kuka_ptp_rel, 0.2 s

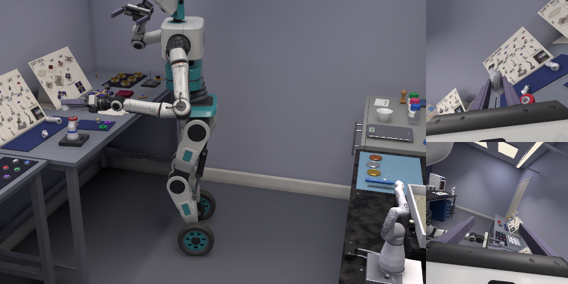R joints 69 21 -33 139 -115 64 20, 322 88 543, 28 96 -7, 94 -26 21, 128. L joints -12 39 9 108 -132 10 -41, 573 395 201, 99 -12 -5, -12 -83 -54, 33. Torso joints 384. Base. Camera -188 2826 1041, 2 -92 -39, -100 -3 0

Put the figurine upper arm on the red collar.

L: PTP_REL {A1 -1.25, A2 -5.59, A3 -3.32, A4 -1.80, A5 -2.08, A6 -12.42, A7 -2.71}
L: GRIP(0.4)
